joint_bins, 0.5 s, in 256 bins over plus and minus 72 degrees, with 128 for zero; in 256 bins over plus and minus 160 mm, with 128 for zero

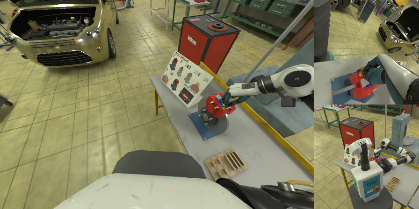R joints 11 75 120 105 -76 -38, 385 -329 1059, 0 0 -100, 37 93 0, 0, tips 15 44 124, 24 50 125, 6 50 125, -10 40 64, -21 39 57. Torso joints 386. Base. Camera 71 -2 1478, 58 3 -81, 5 -100 0

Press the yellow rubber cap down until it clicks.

126 127 127 127 128 127 0 129 130 127 128 127 127 128 127 127 128 128 124 127 128 126 128 128 128 128
